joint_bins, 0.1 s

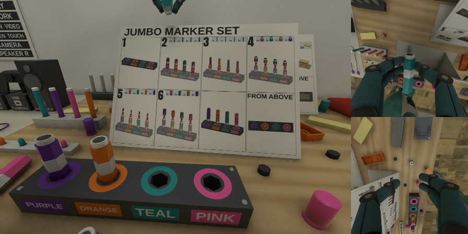R joints 128 51 -90 89 -66 87 23, 504 -74 242, 0 0 -100, -76 -65 0, 39, tips 0 -29 145, 12 28 146, -12 28 146. L joints 141 77 -111 80 -64 99 -24, 512 364 314, -7 10 -99, 66 -74 -12, 19, tips 0 17 145, 12 -19 146, -12 -19 146. Torso joints 437. Base. Head 40 25. Camera 174 59 207, 70 58 -42, 64 -77 0

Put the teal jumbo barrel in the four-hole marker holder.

129 128 128 128 128 128 128 80 128 128 128 128 128 128 128 128 128 133 127 128 142 132 126 143 8 128 128 128 128 128 128 128 128 128 127 128 128 128 128 128
